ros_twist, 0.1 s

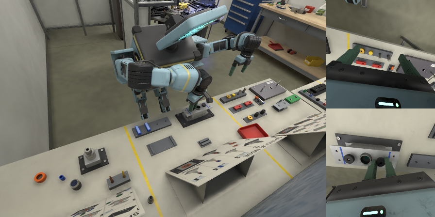R 407 25 94, 0 0 -100, 31 -95 0, 24. L 300 454 161, 0 -1 -100, -1 100 -1, 110. Base. Camera 844 -456 734, -57 37 -73, 46 88 8

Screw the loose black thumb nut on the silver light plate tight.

right_twist: {linear: {x: 0.000, y: -0.001, z: 0.000}, angular: {x: 0.05, y: -0.02, z: -2.14}}
right_gripper: {position: 0.015}
left_twist: {linear: {x: 0.000, y: 0.000, z: 0.000}, angular: {x: 0.00, y: 0.00, z: 0.00}}
left_gripper: {position: 0.110}
cmd_vel: {linear: {x: 0.000, y: 0.000}, angular: {z: 0.00}}
